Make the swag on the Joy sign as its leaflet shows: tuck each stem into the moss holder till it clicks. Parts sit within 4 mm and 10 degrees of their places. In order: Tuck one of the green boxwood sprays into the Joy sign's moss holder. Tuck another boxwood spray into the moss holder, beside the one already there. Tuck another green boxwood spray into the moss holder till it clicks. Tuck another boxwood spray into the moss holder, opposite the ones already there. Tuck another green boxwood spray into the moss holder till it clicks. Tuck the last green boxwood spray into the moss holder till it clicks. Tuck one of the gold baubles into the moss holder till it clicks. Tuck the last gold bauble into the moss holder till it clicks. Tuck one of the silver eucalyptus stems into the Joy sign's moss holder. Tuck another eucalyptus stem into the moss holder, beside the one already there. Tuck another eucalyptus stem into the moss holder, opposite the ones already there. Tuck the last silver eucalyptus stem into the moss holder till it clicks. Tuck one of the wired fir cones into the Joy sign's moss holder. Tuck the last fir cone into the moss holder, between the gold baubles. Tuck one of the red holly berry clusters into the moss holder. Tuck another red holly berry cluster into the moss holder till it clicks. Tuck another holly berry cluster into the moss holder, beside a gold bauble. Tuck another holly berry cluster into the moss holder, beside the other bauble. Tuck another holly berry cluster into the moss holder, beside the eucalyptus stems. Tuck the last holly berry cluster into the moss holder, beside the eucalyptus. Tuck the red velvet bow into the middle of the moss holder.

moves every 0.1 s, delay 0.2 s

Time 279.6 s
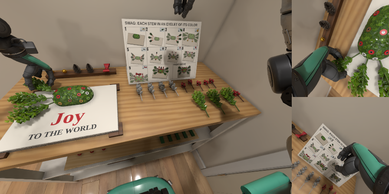C548 R530509358497600508460491591022t515529625i521565625m504566625r488566622l472568609e590524298 L391577328475586455484451414044t515482624i523425625m506421625r490457556l478459552e388523247 E486532

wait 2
L503500499
L506501498
L507501498
L505501498
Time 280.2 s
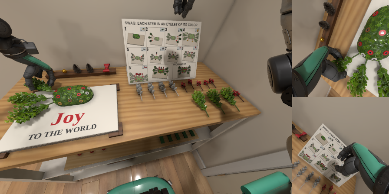C548 R530509358497600508460491591022t515529625i521565625m504566625r488566622l472568609e590524298 L392577327475586455484451414044t515482624i523425625m506421625r490457556l478459552e387523246 E486532

L504500498
L503500499
L503500499
L502500499499501499500
